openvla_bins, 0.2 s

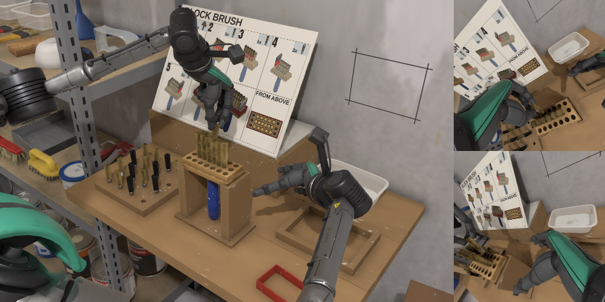R 91 63 930, -79 20 59, 52 -30 80, 96, tips 15 -12 123, 21 106 124, 4 106 125, -12 107 122, -28 104 102. L -26 -59 952, -10 92 39, -54 28 -80, 3, tips 15 -38 124, 24 -59 126, 6 -53 124, -10 -43 56, -22 -42 51. Base. Camera 692, -1 -85 -53

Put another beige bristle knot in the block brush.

128 128 128 128 128 128 255 128 128 128 128 128 128 128 128 128 128 128 128 128 128 128 127 131 127 128 128 128 0 128 128 128 128 128 128 128 128 128 128 128 128 128 128 128 128 128 128
